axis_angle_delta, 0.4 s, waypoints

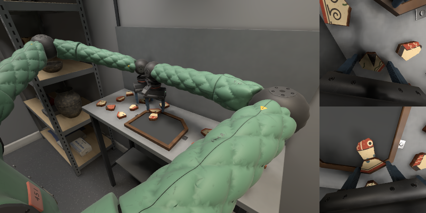R 717 90 857, 0 0 -100, -38 92 0, 73. L 781 231 837, 0 0 -100, -84 54 0, 84. Base. Camera 186 -370 1286, 67 54 -51, 62 -79 -2

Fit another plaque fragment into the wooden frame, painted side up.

right position: 0.1 -0.1 -0.9; gripper: 6.4
left position: 0.0 0.0 -0.1
base: 0.0 0.0 0.0
